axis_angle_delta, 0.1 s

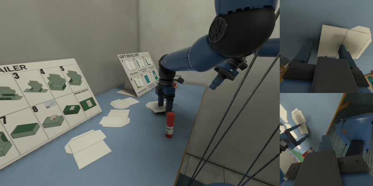R 333 -57 111, 11 54 -84, -17 -82 -55, 0. L 342 206 23, 4 0 -100, 100 2 4, 76. Base. Camera -184 464 321, 91 -23 -35, -25 -97 -2

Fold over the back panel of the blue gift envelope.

right position: 0.1 0.1 -0.1; rotation: -0.46 0.89 -0.05 0.1; gripper: 0.1
left position: 0.0 0.0 -0.1; rotation: 0.14 0.92 -0.37 0.1
base: 0.0 0.0 0.0
